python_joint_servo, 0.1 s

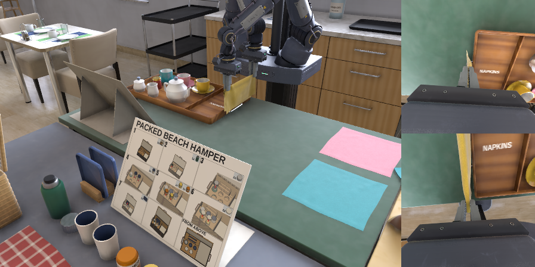R joints -47 43 2 114 -23 40 69, 298 61 154, 0 0 -100, -2 -100 0, 10. L joints -19 48 0 88 -24 53 34, 505 57 155, 0 0 -100, -2 -100 0, 2. Torso joints 575. Base. Camera 1593 823 711, -65 -56 -51, -63 77 -3
right.servo_j([-0.822, 0.755, 0.028, 1.985, -0.398, 0.704, 1.208])
right.gripper.move(0.010)
left.servo_j([-0.335, 0.844, 0.000, 1.530, -0.416, 0.929, 0.588])
left.gripper.move(0.002)
torso.move(0.575)
base.move(0.000, 0.000, 0.000)

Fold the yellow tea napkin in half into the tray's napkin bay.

right.gripper.move(0.005)
left.gripper.move(0.000)
